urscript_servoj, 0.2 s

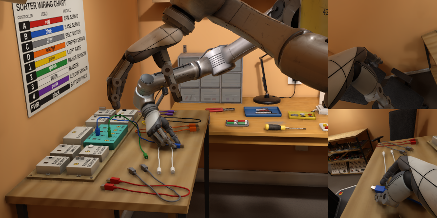R joints 21 57 -29 87 117 -81 -33, 459 -328 16, -61 36 -71, 51 86 0, 14, tips 15 30 134, 17 72 136, 7 47 80, -11 44 71. L joints 60 59 -42 124 56 -95 67, 637 218 338, 0 0 -100, -100 0 0, 104, tips 9 10 133, 25 -112 135, 6 -113 135, -11 -113 131. Torso joints 760. Base. Camera 757 989 545, -19 -94 -28, -98 21 -4
servoj([0.3676, 1.0021, -0.5145, 1.5264, 2.0378, -1.4100, -0.5758]) # right
rq_move(221) # right
set_thumb([0.015, 0.030, 0.134]) # right
set_index([0.017, 0.072, 0.136]) # right
set_middle([0.007, 0.047, 0.080]) # right
set_ring([-0.011, 0.044, 0.071]) # right
servoj([1.0532, 1.0306, -0.7295, 2.1675, 0.9689, -1.6558, 1.1668]) # left
rq_move(0) # left
set_thumb([0.009, 0.010, 0.133]) # left
set_index([0.025, -0.112, 0.135]) # left
set_middle([0.006, -0.113, 0.135]) # left
set_ring([-0.011, -0.113, 0.131]) # left
set_torso([0.760])
set_base([0.000, 0.000, 0.0000])

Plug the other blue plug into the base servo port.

servoj([0.3665, 1.0018, -0.5146, 1.5267, 2.0373, -1.4087, -0.5766]) # right
rq_move(219) # right
set_thumb([0.015, 0.029, 0.134]) # right
set_index([0.017, 0.073, 0.136]) # right
set_ring([-0.011, 0.043, 0.071]) # right
servoj([1.0539, 1.0297, -0.7302, 2.1656, 0.9690, -1.6557, 1.1659]) # left
